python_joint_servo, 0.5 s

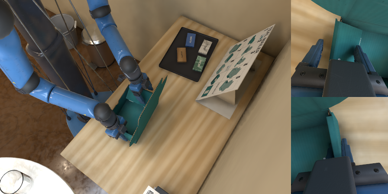R joints -8 -20 98 -4 -57 11, 378 -186 822, 37 -1 -93, -2 -100 0, 13. L joints -38 -11 100 -13 -72 39, 380 41 865, 35 -1 -94, -1 -100 0, 76. Torso joints 819. Base. Camera 667 -453 1912, -24 41 -88, 90 44 -4
right.servo_j([-0.145, -0.343, 1.712, -0.072, -0.993, 0.192])
right.gripper.move(0.013)
left.servo_j([-0.662, -0.199, 1.743, -0.221, -1.259, 0.686])
left.gripper.move(0.076)
torso.move(0.819)
base.move(0.000, 0.000, 0.000)

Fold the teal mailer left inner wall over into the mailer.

right.servo_j([-0.143, -0.344, 1.712, -0.070, -0.990, 0.184])
right.gripper.move(0.004)
left.servo_j([-0.653, -0.205, 1.727, -0.234, -1.229, 0.686])
left.gripper.move(0.039)
